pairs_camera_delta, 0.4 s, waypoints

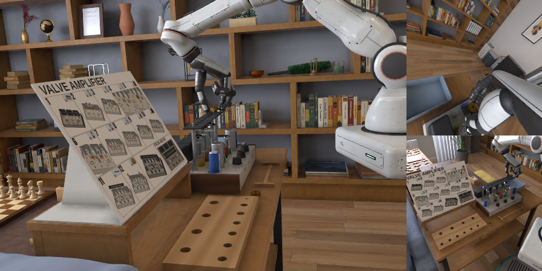R 41 -106 1453, 6 98 19, 93 -13 33, 36, tips 21 38 177, 34 95 178, 9 96 178, -14 57 94, -31 55 84. Base. Camera 1178, -6 -98 -20

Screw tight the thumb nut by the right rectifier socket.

position x=+1 y=-1 z=+0 rotation rx=-2.1 ry=-38.5 rz=-7.6 grip=-1 thumb thumb_x=+0 thumb_y=+0 thumb_z=+0 index index_x=+0 index_y=-1 index_z=+0 middle middle_x=+0 middle_y=+0 middle_z=+0 ring ring_x=+0 ring_y=+0 ring_z=+0 little little_x=+0 little_y=+0 little_z=+0 | base forward=+0 left=+0 turn_left=+0.0
